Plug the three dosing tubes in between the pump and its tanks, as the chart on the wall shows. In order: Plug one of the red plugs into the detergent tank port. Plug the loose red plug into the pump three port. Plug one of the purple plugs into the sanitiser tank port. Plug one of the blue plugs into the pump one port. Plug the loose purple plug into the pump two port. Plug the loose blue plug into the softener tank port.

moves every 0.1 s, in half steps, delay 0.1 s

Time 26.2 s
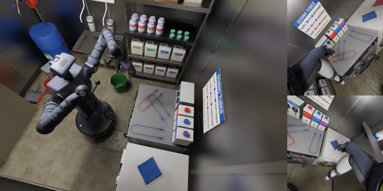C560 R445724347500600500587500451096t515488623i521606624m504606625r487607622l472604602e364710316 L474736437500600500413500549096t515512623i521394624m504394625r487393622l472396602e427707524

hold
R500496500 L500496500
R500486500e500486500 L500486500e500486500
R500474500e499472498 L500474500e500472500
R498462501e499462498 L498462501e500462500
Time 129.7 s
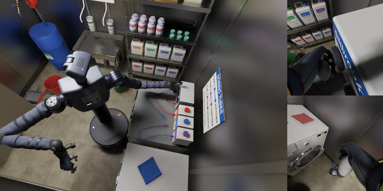C560 R392783270525597504516500401017t517524606i517569607m506544574r490540566l478539559e297725303 L598820446539586468484472405000t509464604i519443608m506455563r490456556l478458551e497788444

L524498491
hold
L526498491
hold
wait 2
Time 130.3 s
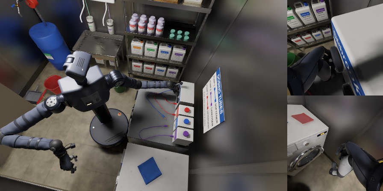C560 R392783270525597504516500401017t517524606i517569607m506544574r490540566l478539559e297725303 L599820446539586468484472405000t509463604i519443608m506455563r490456556l478458551e497788444

hold
hold
L523498489
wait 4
L524498491
hold
hold
L524496491
hold
L526496491
hold
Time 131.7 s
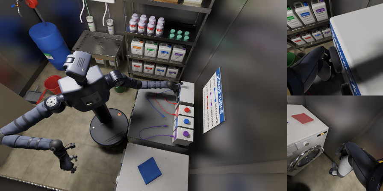C560 R392783270525597504516500401017t517524606i517569607m506544574r490540566l478539559e297725303 L599820445539586468484472405000t509463604i519443607m506455563r490456556l478458551e497788444

hold
hold
hold
L514496493
L506498496
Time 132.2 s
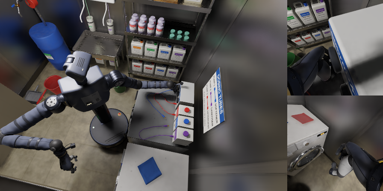C560 R392783270525597504516500401017t517524606i517569607m506544574r490540566l478539559e297725303 L599820445539586468484472405000t509463604i519443608m506455563r490456556l478458551e498788444

L502498496e495498510
L498498494
hold
L500498496
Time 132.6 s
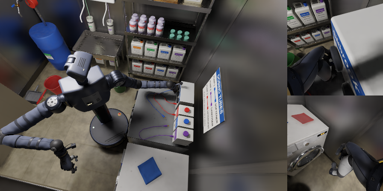C560 R393783270525597504516500401017t517524606i517569607m506544574r490540566l478539559e297725303 L599820445539586468483472405000t511464605i519443608m506455563r490456556l478458551e496788445

hold
hold
L500500500500500500500
hold
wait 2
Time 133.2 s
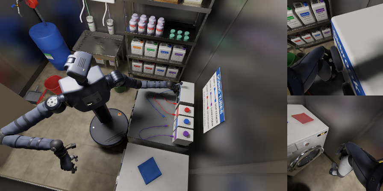C560 R393783270525597504516500401017t517524606i517569607m506544574r490540566l478539559e297725303 L598820445539586468483472405000t512464605i519443608m506455563r490456556l478458551e496788445

hold
Lt504488494i502513493
Lt499500500i500501500
Lt500502500i500499500
Lt500503500i499498499
Lt501504500i500497499
